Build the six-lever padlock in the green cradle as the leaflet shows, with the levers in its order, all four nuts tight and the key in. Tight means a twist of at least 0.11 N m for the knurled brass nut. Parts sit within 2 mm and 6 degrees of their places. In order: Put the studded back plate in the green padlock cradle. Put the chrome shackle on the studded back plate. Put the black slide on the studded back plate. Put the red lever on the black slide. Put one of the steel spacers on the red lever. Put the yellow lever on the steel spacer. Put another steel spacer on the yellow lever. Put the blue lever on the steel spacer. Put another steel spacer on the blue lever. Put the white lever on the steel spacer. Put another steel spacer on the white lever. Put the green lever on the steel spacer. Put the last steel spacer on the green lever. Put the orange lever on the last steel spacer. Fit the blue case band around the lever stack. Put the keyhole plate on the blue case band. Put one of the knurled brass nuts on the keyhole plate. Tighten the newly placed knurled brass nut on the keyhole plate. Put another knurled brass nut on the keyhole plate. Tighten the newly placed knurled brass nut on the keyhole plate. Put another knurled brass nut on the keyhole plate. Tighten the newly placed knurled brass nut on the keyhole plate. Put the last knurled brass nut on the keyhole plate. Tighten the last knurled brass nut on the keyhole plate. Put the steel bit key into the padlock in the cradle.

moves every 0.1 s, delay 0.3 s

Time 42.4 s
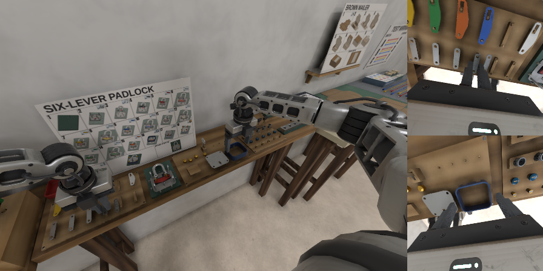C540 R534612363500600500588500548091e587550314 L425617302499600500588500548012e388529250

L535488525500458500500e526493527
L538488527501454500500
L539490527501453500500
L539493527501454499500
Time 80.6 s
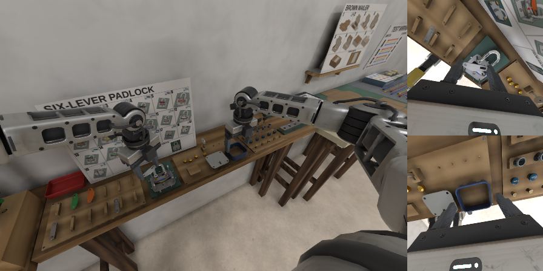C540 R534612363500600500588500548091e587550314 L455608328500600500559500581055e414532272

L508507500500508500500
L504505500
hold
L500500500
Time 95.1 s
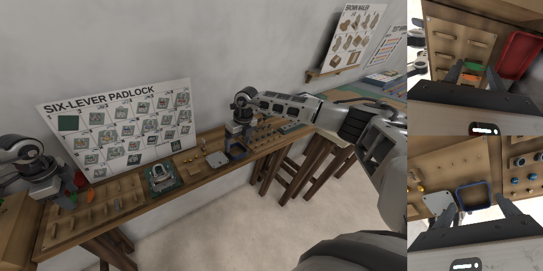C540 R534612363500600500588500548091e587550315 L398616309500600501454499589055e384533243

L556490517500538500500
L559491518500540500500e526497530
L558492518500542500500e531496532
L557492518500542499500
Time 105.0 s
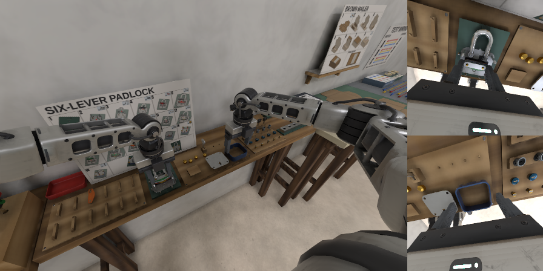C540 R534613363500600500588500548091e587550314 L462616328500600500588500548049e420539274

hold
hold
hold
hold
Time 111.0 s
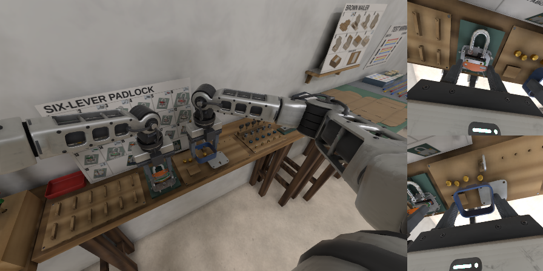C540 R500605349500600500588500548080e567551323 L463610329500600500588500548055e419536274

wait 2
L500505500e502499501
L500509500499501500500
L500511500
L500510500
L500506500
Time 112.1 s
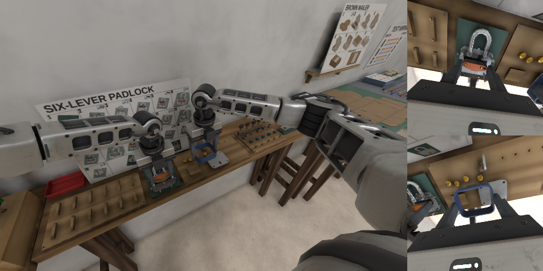C540 R500605349500600500588500548080e567551323 L463615329500600499588500547055e421537275

L500500500501500500506
L500500500500500500500
hold
hold
hold
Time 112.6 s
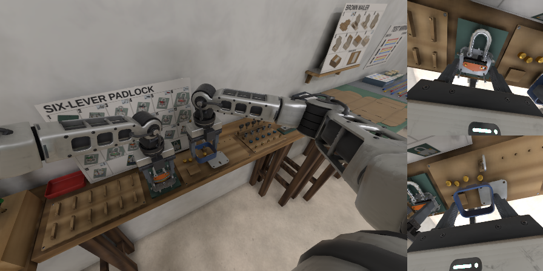C540 R500605349500600500588500548080e567551323 L463615329500600500588500548067e420537275

L500492500
R499499499 L498484499
R494499496 L489482491
R486499492 L477484482
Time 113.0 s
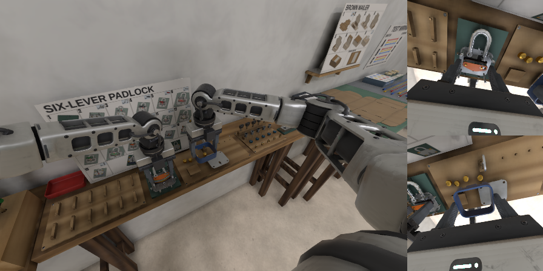C540 R500605348500600500588500548080e567551323 L463615328500600500588500548061e420537275

R475499487 L464489472
R466499482 L456493466
R459499477 L453495462
R455499475 L452495461
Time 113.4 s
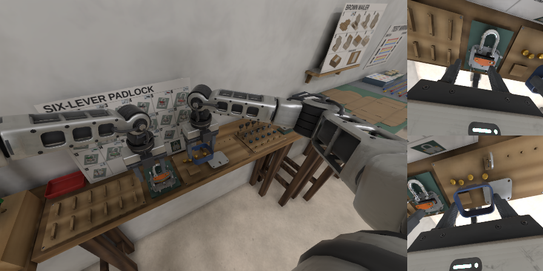C540 R496605346500600500588500548080e565551323 L456607323500600500588500548061e413532271

R455498475 L452494461e462490457
R458498477 L452495462
R467499482 L455495465
R476500487e478505496 L460497468
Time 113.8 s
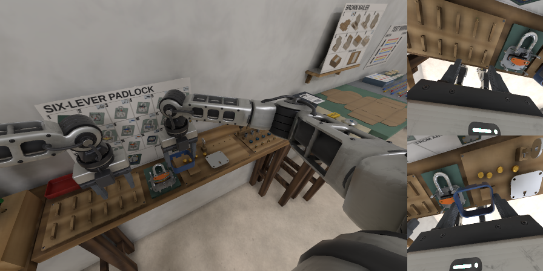C540 R478605336501600500588500548080e551553325 L435605307500600500588500548061e393528256

R485503492 L471498476
R491506495 L481500484
R496505498 L490501493
hold
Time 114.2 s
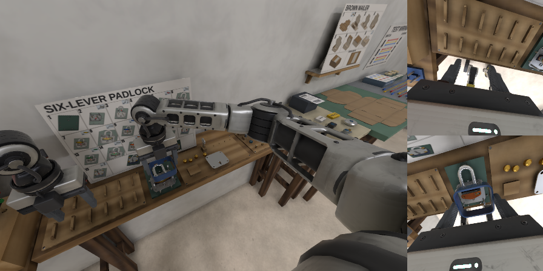C540 R464605329500600500588500548080e537554323 L417603292500600500588499548061e381526236

hold
hold
hold
hold
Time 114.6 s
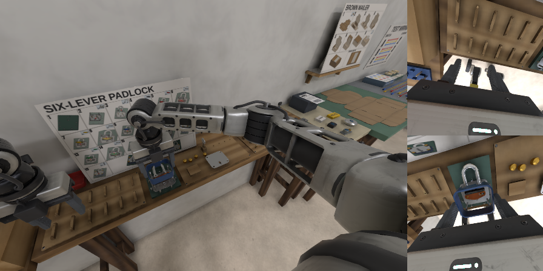C540 R463606328500600500588500548080e535555322 L413603289500600500588500548061e378527230

hold
R501504500
R501509499501500500500
R500511499
R500511500
R500511500
R500511500
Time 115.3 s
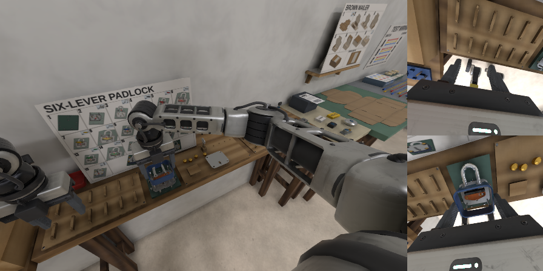C540 R463608328500600500588500548080e535556322 L413603289500600500588500548061e378526230

R500511500
R500510500
R500506500
hold
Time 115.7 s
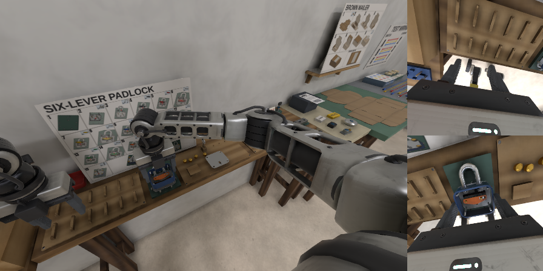C540 R463613328500600501588500548080e535558322 L413603289500600500588500548061e378526230

hold
R500501500500500500514
R500501500500500500508
hold
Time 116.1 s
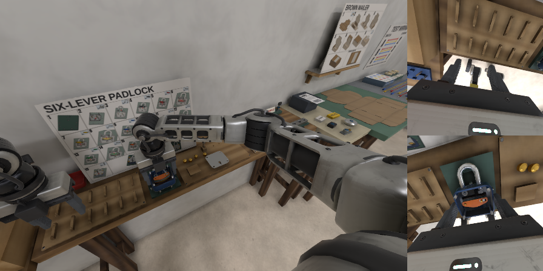C540 R463616328500600500588500548080e535559321 L413603289500600500588500548061e378526230

R500500500
hold
hold
R500491500500500500503
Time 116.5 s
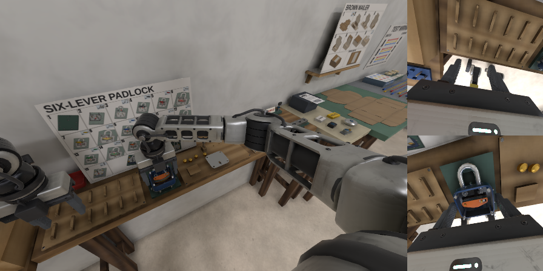C540 R463616328500600500588500548088e535559321 L413603289500600500588500548061e378527230

R502483501
R511481506
R524484511
R539490518
R550497523
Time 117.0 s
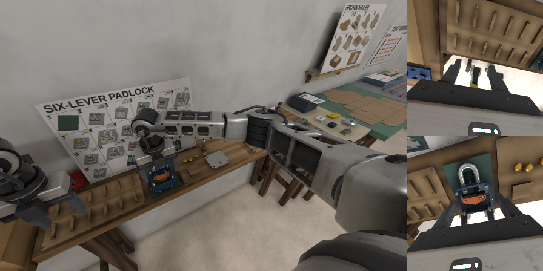C540 R464612328500600500588500548091e536558322 L413603289500600500588500548061e378526230

R556502526
R556505526
R555508525
R552509524
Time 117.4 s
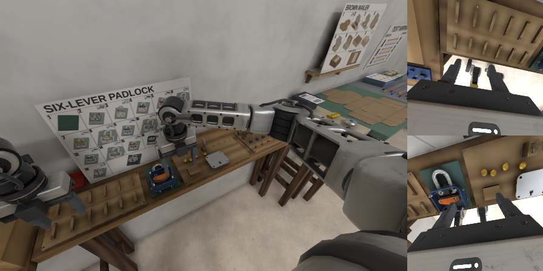C540 R482608337500600500588500548091e551555324 L413603289500600500588500548061e378527230

R544508520
R533507515
R520508510
R511508506
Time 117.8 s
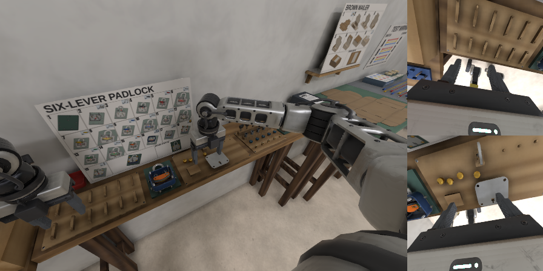C540 R506611348500600500588500548091e571553321 L413603289500600500588500548061e378527230

R505506502
hold
hold
R500500500
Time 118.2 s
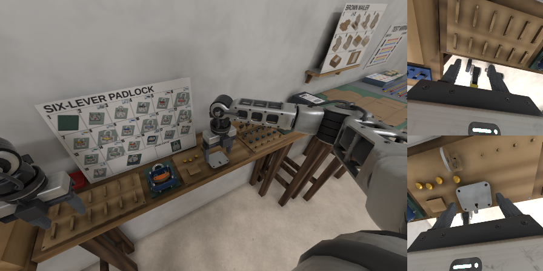C540 R514615351500600500588500548091e578553319 L413603289500600500588500548061e378526230

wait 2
R499504500
R497508500
R498509500
R499508500
R500505500
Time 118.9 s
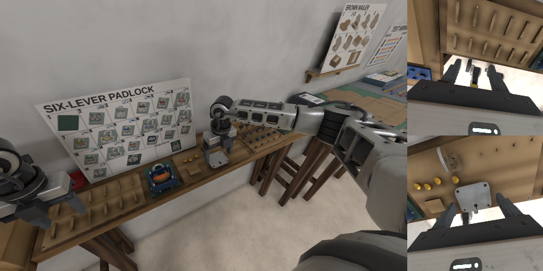C540 R514616351500600500588500548091e578553319 L413603289500600500588500548061e378526230

hold
hold
R500500500500500500485
hold
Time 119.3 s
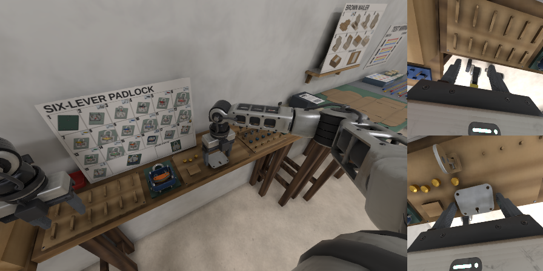C540 R513619351500600500588500548091e577555319 L413603289500600500588500548061e378526230

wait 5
R500500500500500500494
hold
hold
R500493499
R498487499
R489486496
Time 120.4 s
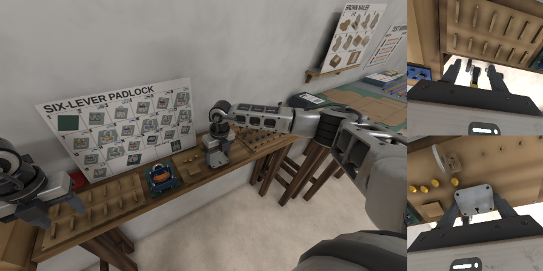C540 R513619351500600500588500548080e577555319 L413603289500600500588500548061e378526230

R478488490
R465489483
R455488479
R447488476
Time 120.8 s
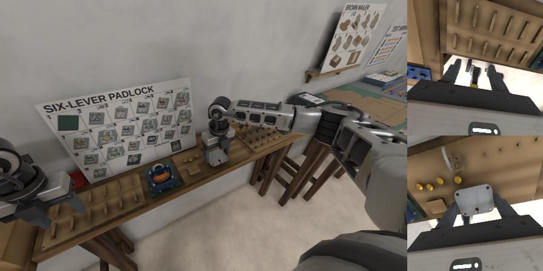C540 R511615350500600500588500548080e576553319 L413603289500600500588500548061e378526230

R444489474
R444492474
R446496475
R454499479
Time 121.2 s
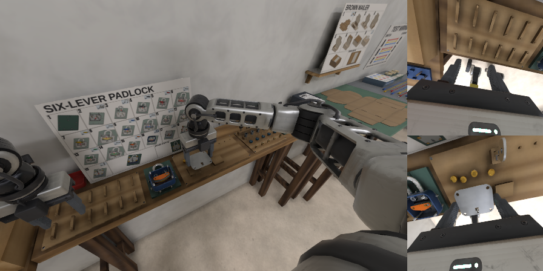C540 R492610342500600500588500548080e562554323 L413603289500600500588500548061e378526230

R465500484
R478503490
R488506494
R495505497
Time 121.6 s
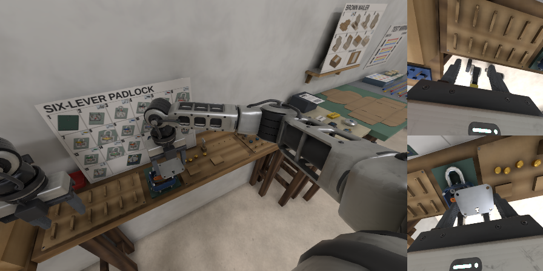C540 R470608331501600500588499548080e541555324 L413603289500600500588500548061e378526230

hold
R500500500
hold
hold
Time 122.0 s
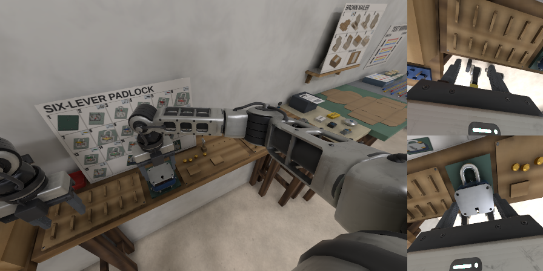C540 R463610328500600500588500548080e535556322 L413603289500600500588500548061e378526230

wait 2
R500503500
R500507500
R500509500
R500508500
hold
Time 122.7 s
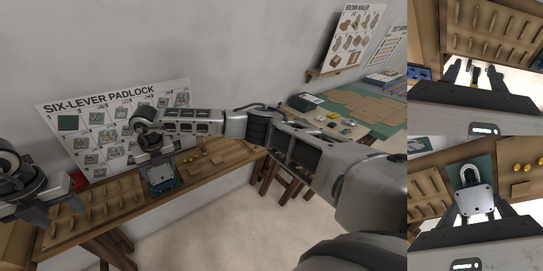C540 R463611328500600500588500548080e535556322 L413603289500600500588500548061e378526230

R500501500
hold
hold
R500500500500500500514
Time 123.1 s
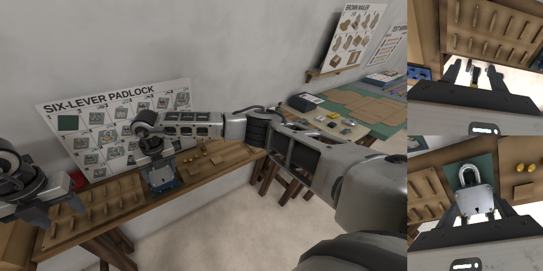C540 R463614328500600500588500548080e535557322 L413603289500600500588500548061e378526230

R500500500500500500508
hold
hold
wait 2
R501493500
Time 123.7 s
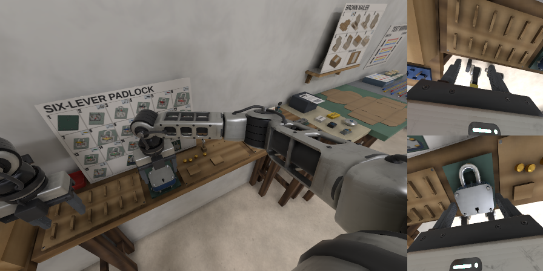C540 R463614328500600500588500548088e535557322 L413603289500600500588500548061e378526230

R502486502
R507484507500505501500
R514487513499511500500e513499502
R524491523499519500500
R533494532500526500460
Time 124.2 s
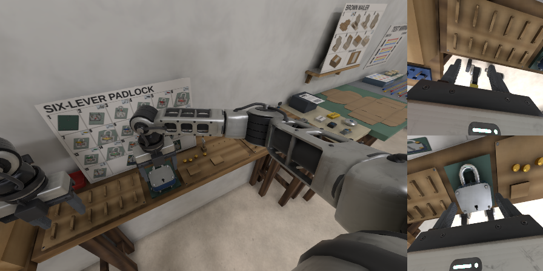C540 R464610329500600500588500547088e535556322 L413603289500600500588500548061e378526230

R539493538500531500460
R541492539500532500460
R536493535500529500477
R529496529500523499500
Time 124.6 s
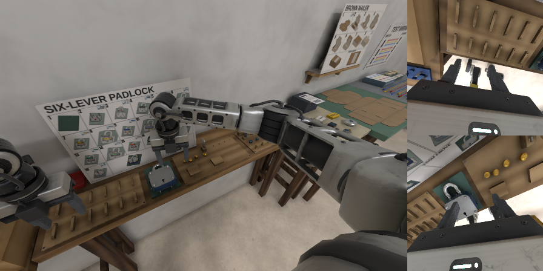C540 R475606340500600500599500516061e544555324 L413604289500600500588500548061e378527230

R519501519500515499500
R511507511501509500500
R505512505
R502515502
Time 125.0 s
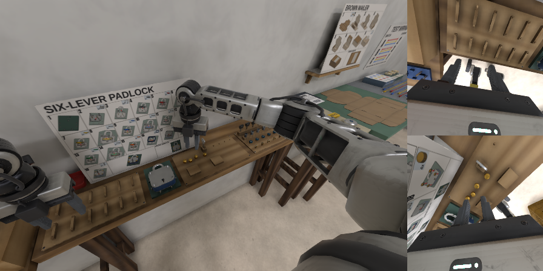C540 R490604354500600499597500476025e555553324 L413604289500600500588500548061e378527230

R500516500
R500515499
R500514499
R500513500
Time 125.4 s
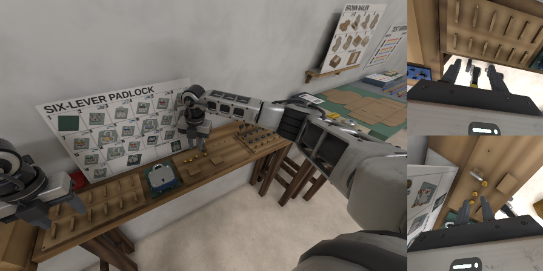C540 R492609356500600500596500471025e557555324 L413603289500600500588500548061e378527230

R500508500
R500503500
hold
hold
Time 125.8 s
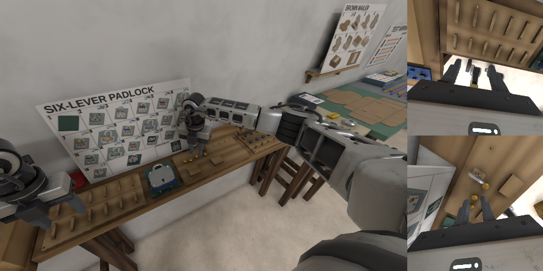C540 R492615356500600500596500472025e556557323 L413603289500600500588500548061e378527230

hold
R499505500
R499509501499500499500
R499511500
R499510500
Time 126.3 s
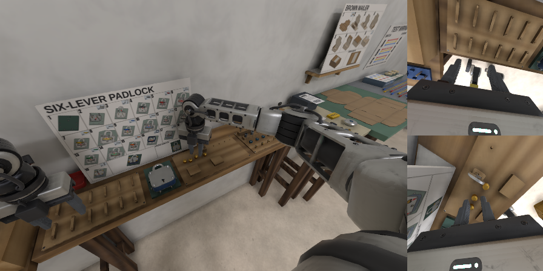C540 R492616356500600500596500472025e556558323 L413603289500600500588500548061e378527230

R500506500
hold
hold
R500500500500501501475
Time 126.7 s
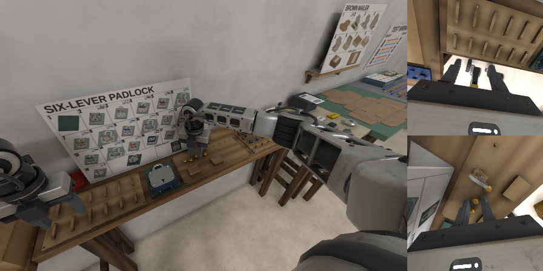C540 R491620356501600499596499472025e555559322 L413603289500600500588500548061e378527230

hold
R500500500500500500500
hold
hold
hold
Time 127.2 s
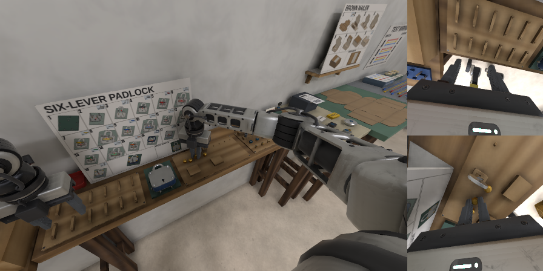C540 R491620356500600499596500471014e555559322 L413603289500600500588500548061e378527230

R500493500
R500487500
R499485498500499500500
R497487494500495500500
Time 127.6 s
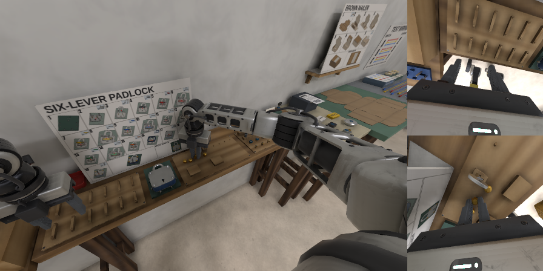C540 R491620356500600499596500471014e555559322 L413603289500600500588500548061e378527230

R492489487500480500500
R488490480500466500500
R485491475500459500500
R483491473500457500500
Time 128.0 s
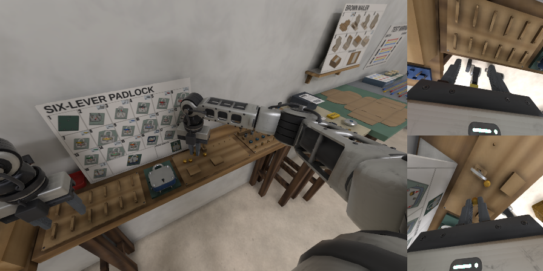C540 R490614354500600500598500478014e556557323 L413603289500600500588500548061e378527230

R483491473500457500500
R484491474500458500500
R485493474500459500500
R485494475499461500500
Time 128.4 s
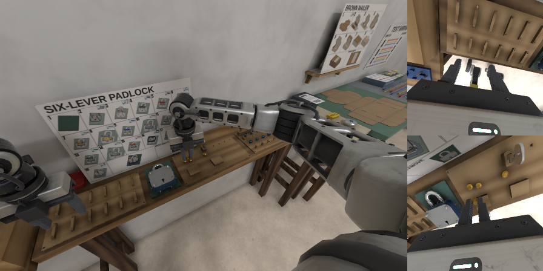C540 R484610343500600500592500539014e554555324 L413603289500600500588500548061e378527230

R485497476499461500500
R485500477500463500500
R490503483500475500500
R495506491500488500500
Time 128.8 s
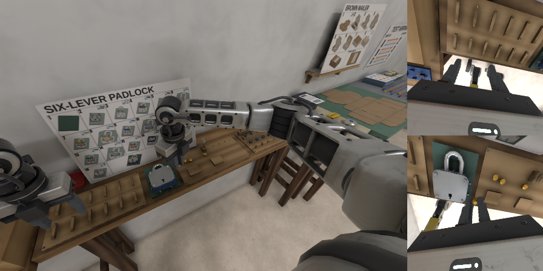C540 R477607332500600500552500585014e550553325 L413603289500600500588500548061e378527230

R498505497
R499502499
hold
hold
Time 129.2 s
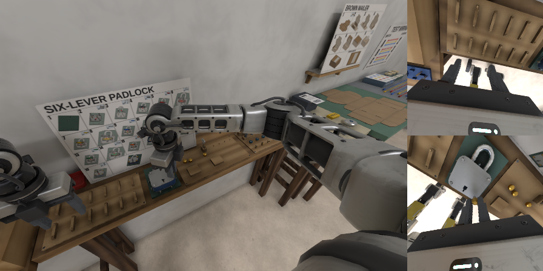C540 R473608326500600500522500597014e546553324 L413603289500600500588500548061e378527230

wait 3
R500503500
R500505500
R500506500
R500506500500504500500
R500505500500524500500e500510497 L500500500
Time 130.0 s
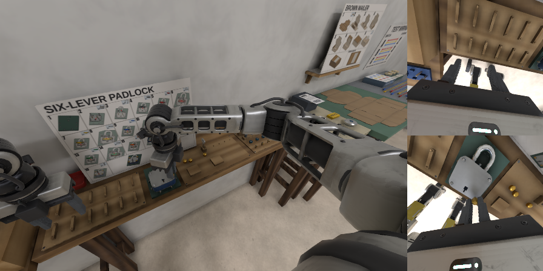C540 R473609326500600500523500597014e545554324 L413603289500600500588500548061e378527230

R500501500500547500500
R499501500500558500500
R499501500500560500500
R499501500500560500500
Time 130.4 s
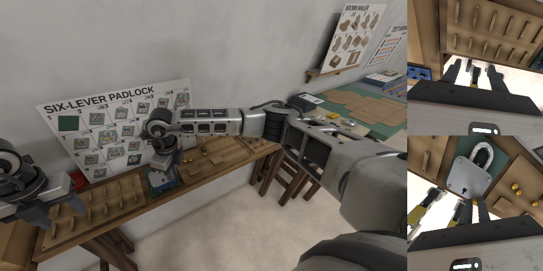C540 R473611326500600500537500593013e545556324 L413603289500600500588500548061e378527230

R499501501500559500500
R499501501500559500500
R499501501500560500500
R499501501500560500500e498514494
